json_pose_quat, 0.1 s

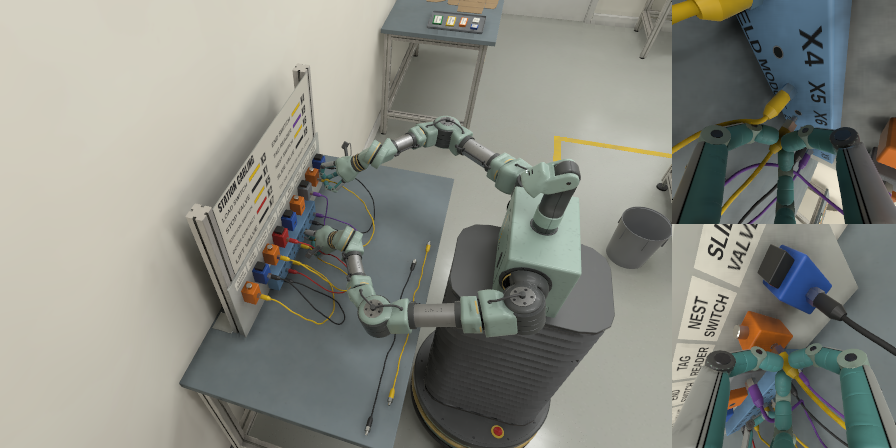R 721 -223 172, 78 6 -62, -62 -5 -78, 10, tips 0 -10 132, 13 7 133, -14 7 133. L 709 -38 58, 70 -37 -61, 70 18 69, 8, tips 0 6 129, 13 -7 134, -14 -5 134. Base. Camera 265 911 1299, 23 -62 -75, -95 -31 -3
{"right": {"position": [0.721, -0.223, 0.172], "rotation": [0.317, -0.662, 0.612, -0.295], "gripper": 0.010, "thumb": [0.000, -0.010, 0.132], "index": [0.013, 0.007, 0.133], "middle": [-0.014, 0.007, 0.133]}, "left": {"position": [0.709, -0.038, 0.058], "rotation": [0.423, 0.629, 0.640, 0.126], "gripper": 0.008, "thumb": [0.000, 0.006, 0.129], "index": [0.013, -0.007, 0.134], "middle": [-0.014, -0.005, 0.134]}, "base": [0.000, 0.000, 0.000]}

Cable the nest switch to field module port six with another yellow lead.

{"right": {"position": [0.722, -0.223, 0.172], "rotation": [0.318, -0.661, 0.612, -0.295], "gripper": 0.000, "thumb": [0.000, -0.009, 0.132], "index": [0.000, 0.004, 0.123], "middle": [0.000, 0.004, 0.124]}, "left": {"position": [0.712, -0.039, 0.058], "rotation": [0.419, 0.636, 0.638, 0.111], "gripper": 0.000, "thumb": [0.000, 0.005, 0.128], "index": [0.003, -0.001, 0.125], "middle": [-0.002, -0.001, 0.126]}}
